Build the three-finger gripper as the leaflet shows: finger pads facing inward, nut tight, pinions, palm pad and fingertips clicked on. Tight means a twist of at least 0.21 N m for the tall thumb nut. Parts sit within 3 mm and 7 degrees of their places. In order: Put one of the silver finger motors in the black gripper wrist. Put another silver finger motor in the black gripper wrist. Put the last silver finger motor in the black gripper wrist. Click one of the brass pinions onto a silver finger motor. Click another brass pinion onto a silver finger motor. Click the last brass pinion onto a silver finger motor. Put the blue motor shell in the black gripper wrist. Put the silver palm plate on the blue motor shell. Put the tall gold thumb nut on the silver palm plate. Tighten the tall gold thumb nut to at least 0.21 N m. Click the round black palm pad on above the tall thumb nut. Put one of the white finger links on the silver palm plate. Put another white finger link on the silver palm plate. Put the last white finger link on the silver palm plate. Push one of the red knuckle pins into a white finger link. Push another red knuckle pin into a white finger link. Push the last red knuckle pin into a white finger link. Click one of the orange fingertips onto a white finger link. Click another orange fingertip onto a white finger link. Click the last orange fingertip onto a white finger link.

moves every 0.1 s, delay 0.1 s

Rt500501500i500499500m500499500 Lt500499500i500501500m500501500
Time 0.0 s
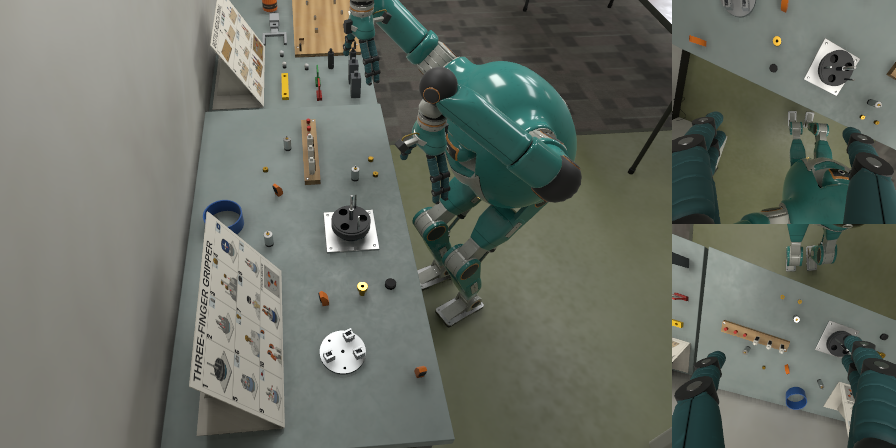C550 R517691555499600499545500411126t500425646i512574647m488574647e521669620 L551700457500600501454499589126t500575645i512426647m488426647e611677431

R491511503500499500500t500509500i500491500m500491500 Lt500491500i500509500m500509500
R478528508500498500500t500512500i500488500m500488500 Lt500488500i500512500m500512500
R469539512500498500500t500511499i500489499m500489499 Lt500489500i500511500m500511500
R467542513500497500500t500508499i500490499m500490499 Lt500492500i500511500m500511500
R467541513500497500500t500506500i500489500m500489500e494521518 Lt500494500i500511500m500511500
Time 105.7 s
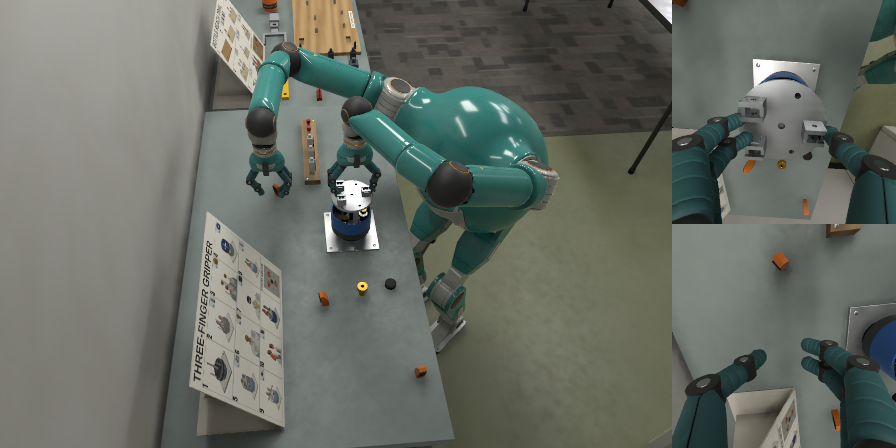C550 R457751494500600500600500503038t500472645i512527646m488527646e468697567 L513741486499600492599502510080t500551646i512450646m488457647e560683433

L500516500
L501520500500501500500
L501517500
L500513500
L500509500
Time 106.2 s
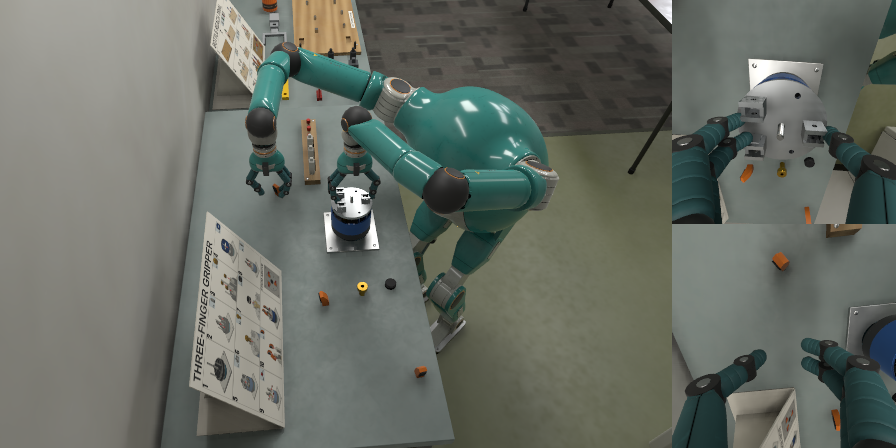C550 R457751494500600500600500503038t500472645i512527646m488527646e468697567 L513749486499600492600502510080t500551646i512450646m488457647e558687432

L500504500
hold
hold
L500503500
L500506500
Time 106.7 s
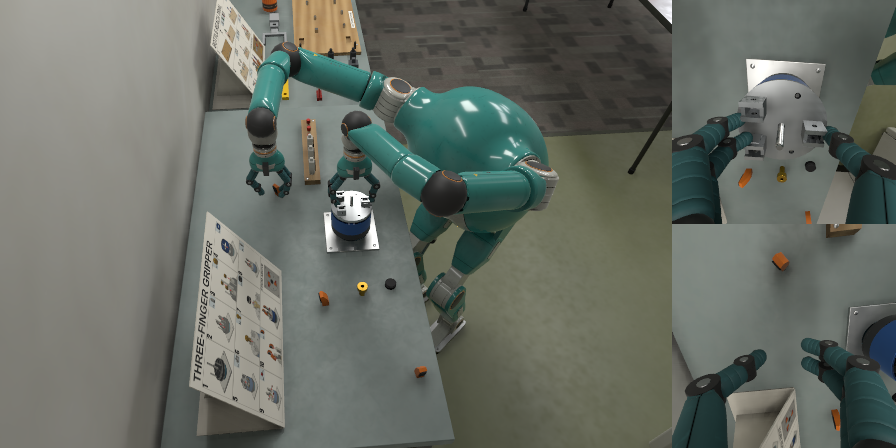C550 R457751494500600500600500503038t500472645i512527646m488527646e468697567 L513752486499600492600502509080t500551646i512450646m488457647e557688431

hold
L500501500
hold
L500500500
L500501500t500488500i500513500m500505500
Lt500496500i500504500m500502500
Lt500501500i500499500m500499500
Lt500502500i500498500m500498500
Lt500503500i500497500m500496500
Lt500504500i500496500m500495500
Lt500505500i500494500m500487500
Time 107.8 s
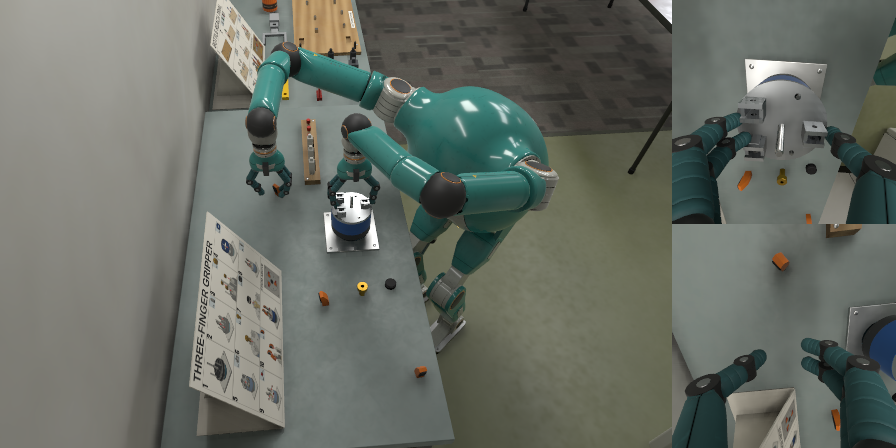C550 R457751495500600500600500503038t500472645i512527646m488527646e468697567 L513754487499600492600502509085t500553645i512448646m488455647e557689431

Lt500503500i500497500m500487499
Lt500501500i500499500m500492499
Lt500499500i500501500m500499500
hold
Lm500502500
hold
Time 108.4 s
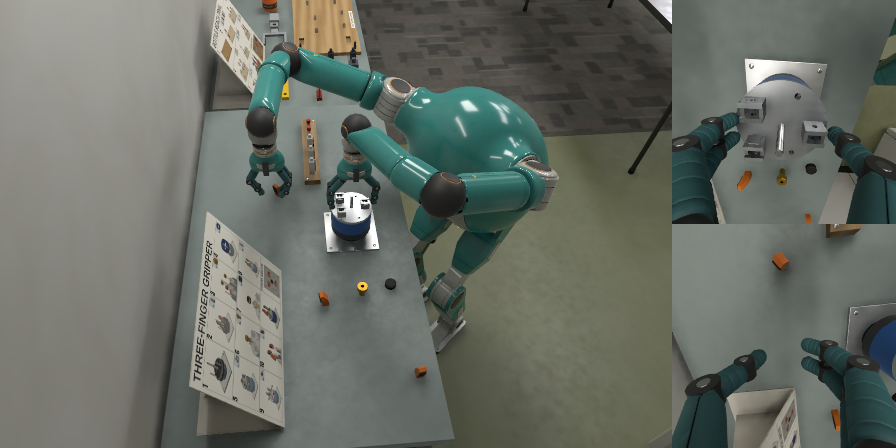C550 R457751494500600500600500503038t500472645i512527646m488527646e468697567 L513754486499600492600502510096t500557645i512444646m488444647e557689431

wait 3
R502501498
R515504485500499500500
R529508471 L500497500
R535510466500499500500e499496467 L501486499
R535510465500498500500 L504475496
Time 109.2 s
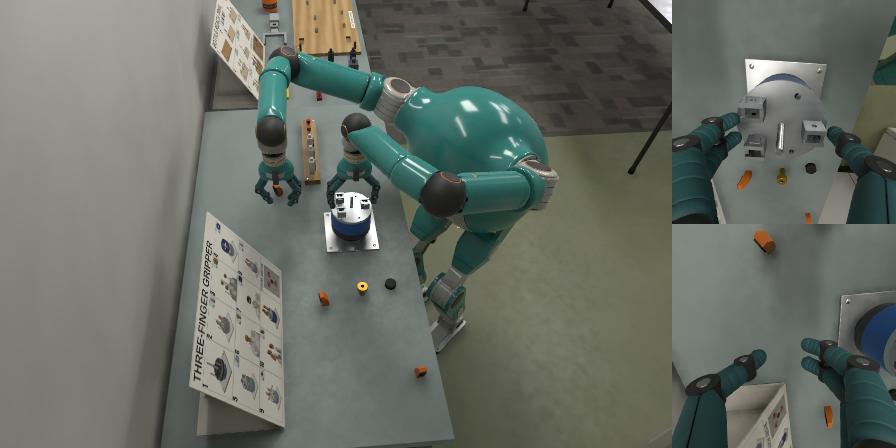C550 R465753486500600500600500504038t500472645i512527646m488527646e467697562 L513753486499600492600502509095t500557645i512444646m488444646e557689431

R535509466 L515478484501500500500e518487484
R535510465500499500500 L527486472e528490469
R535510464500499500500 L534492463502499500500e534495462
R535509465500498500500 L535495462t500497500i500505500m500505500
R535510466 L535497463501499499500t500489500i500513500m500513500
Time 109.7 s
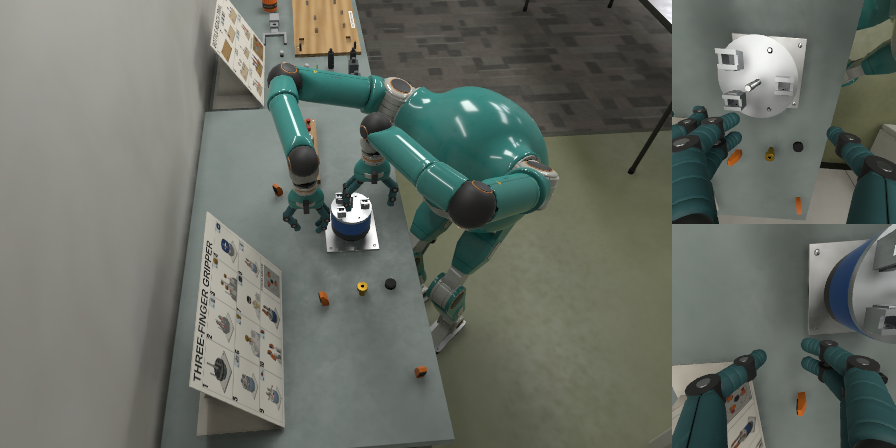C550 R484758466499600501600501507038t500472645i512527646m488527646e469696541 L526744474498600494599502510095t500557645i512444646m488445646e569684420

R535510466e512503461 L535496463501499499500t500489500i500513500
R535510465499499499500e516502459 L536496462502499499500t500491500i500513500m500512500
R535509465499498500500e518504460 L536496463502500499500t500495500i500512500m500512500
R535510465500498500500e520506461 L535496463501500499500t500496500i500512500m500512500
R534509465e523507461 L534496463501499499500t500494500i500511500m500511500
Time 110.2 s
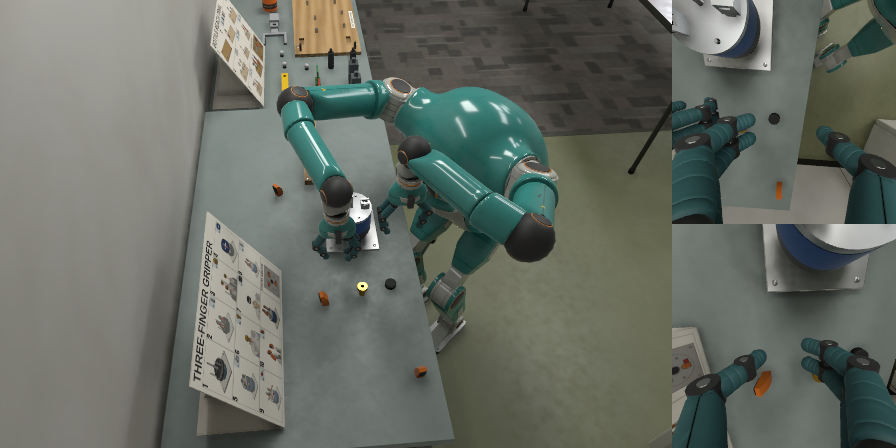C550 R501763449500600501600500510038t500472645i512527646m488527646e476698518 L543742455499600497599502511067t500545646i512461646m488461646e593687401

R534510465500498500500e526508462 L535496463501499499500t500491500i500505500m500505500
R532510468e527506466 L535498463501500499500t500488500i500504500m500504500
R521506480499499500500e517504480 L532504465502500499500t500499500i500502500m500502500
L527509471t500493499i500509499m500509499
R500500500 L516508484t500498500i500501500m500501500
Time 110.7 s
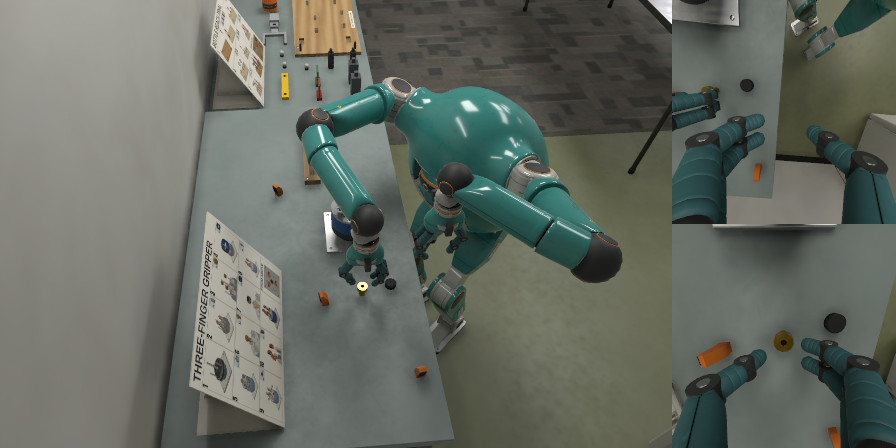C550 R518768432500600501599500512038t500472645i512527646m488527646e489701500 L564742434499600500599501512046t500535646i512471646m488471647e623692394

L505503495t500490498i500505499m500505499
Lt500498500i500497500m500497500
R499500500 Lt500499500
Lt500501501i500497501
hold
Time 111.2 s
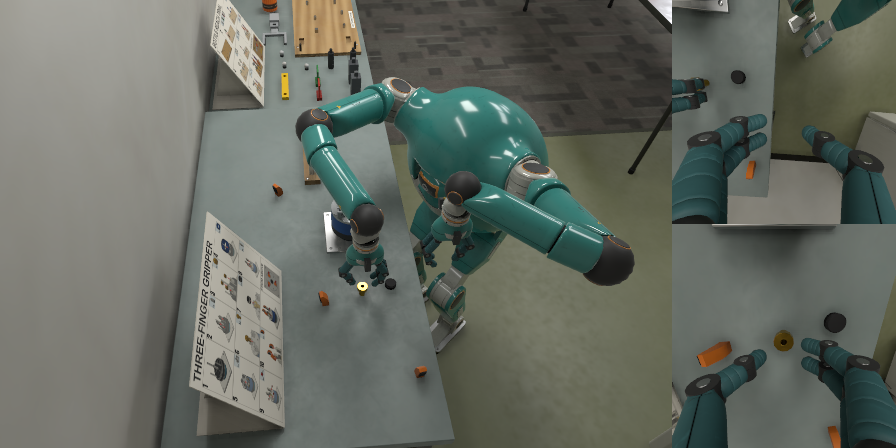C550 R518768432500600500599500512038t500472645i512527646m488527646e489702500 L567743431500600500599500512038t500529645i512473646m488473646e630694393

R499505501
R498513503
R498519504
R499520502
R500514500
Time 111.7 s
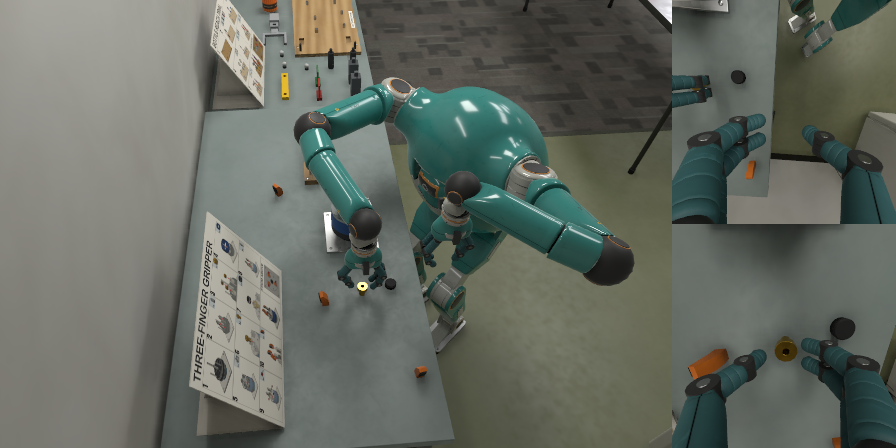C550 R517774433500600500599500512038t500472645i512527646m488527646e488704500 L567743431500600500599500512039t500529645i512472647m488472646e630694393

R501506500
hold
R500500500
Rt500507500i500492500m500492500
Rt500511500i500489500m500489500
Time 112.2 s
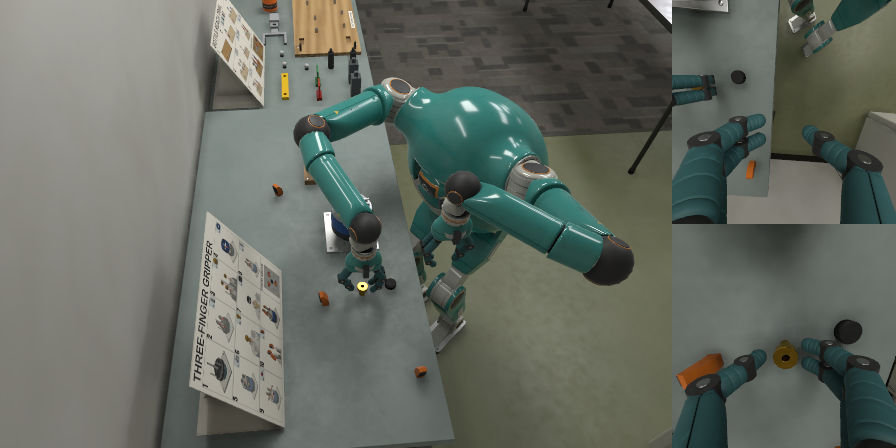C550 R517776433500600500599500512037t500472645i512526646m488527646e487706500 L567743431500600500599500512039t500529645i512472647m488472646e630694393

Rt500511500i500490500m500489500
Rt500505499i500496499m500496499
Rt500512495i500491496m500491496
Rt500519491i500486494m500485494
R500498500
